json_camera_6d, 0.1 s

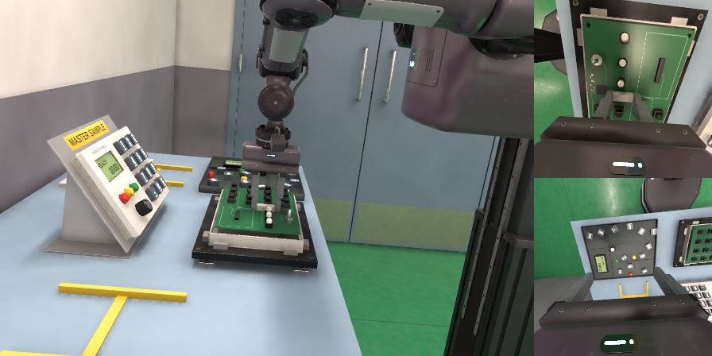R 23 -294 1263, -9 96 27, 0 27 -96, 110. L -2 52 920, -10 96 28, -100 -9 -3, 35. Base. Camera 378, 9 -96 -27
{"right": {"position": [0.023, -0.294, 1.263], "rotation": [0.996, 0.085, 0.028, 0.004, 0.272, -0.962], "gripper": 0.110}, "left": {"position": [-0.002, 0.052, 0.920], "rotation": [0.006, 0.277, -0.961, -0.995, -0.092, -0.032], "gripper": 0.035}, "base": [0.000, 0.000, 0.000]}

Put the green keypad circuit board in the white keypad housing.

{"right": {"position": [0.023, -0.294, 1.263], "rotation": [0.996, 0.086, 0.028, 0.004, 0.272, -0.962], "gripper": 0.110}, "left": {"position": [-0.003, 0.055, 0.922], "rotation": [0.006, 0.278, -0.961, -0.995, -0.092, -0.033], "gripper": 0.000}, "base": [0.000, 0.000, 0.000]}
